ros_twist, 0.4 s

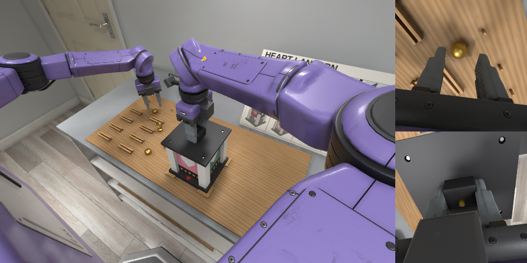R 471 -43 185, -1 0 -100, -100 -1 1, 39. L 614 291 57, 1 0 -100, 77 -64 1, 42. Base. Camera 173 -265 580, 55 41 -73, 55 -83 -5

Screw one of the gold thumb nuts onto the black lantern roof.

right_twist: {linear: {x: 0.001, y: 0.000, z: -0.026}, angular: {x: 0.00, y: 0.00, z: 0.00}}
right_gripper: {position: 0.029}
left_twist: {linear: {x: 0.000, y: 0.000, z: 0.000}, angular: {x: 0.00, y: 0.00, z: 0.00}}
left_gripper: {position: 0.042}
cmd_vel: {linear: {x: 0.000, y: 0.000}, angular: {z: 0.000}}
